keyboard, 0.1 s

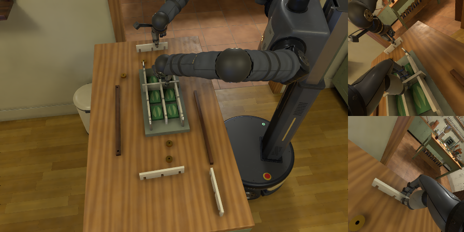R -89 890 1148, 0 100 0, -13 0 99, 5, tips 14 36 125, 24 56 126, 6 57 126, -10 44 56, -22 42 50. L -33 870 856, 0 100 0, 14 0 -99, 3, tips 15 -37 124, 24 -55 125, 6 -55 125, -10 -40 64, -21 -39 58. Base. Camera 930, 0 79 61, 100 0 0

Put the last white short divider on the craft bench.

R> r3 z4 thumb 0 -2 0 index 0 2 0 middle 0 2 0 L> d1 r2 x3 ring 0 0 -2 little 0 -1 -1
